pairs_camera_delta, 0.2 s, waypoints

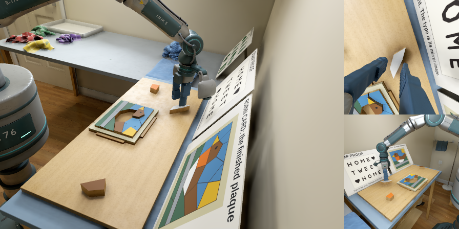R 41 -50 912, -10 81 58, 54 53 -66, 35. Camera 554, 9 -81 -58

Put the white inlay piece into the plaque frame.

position x=+3 y=+4 z=+5 rotation rx=-0.1 ry=+0.9 rz=+0.3
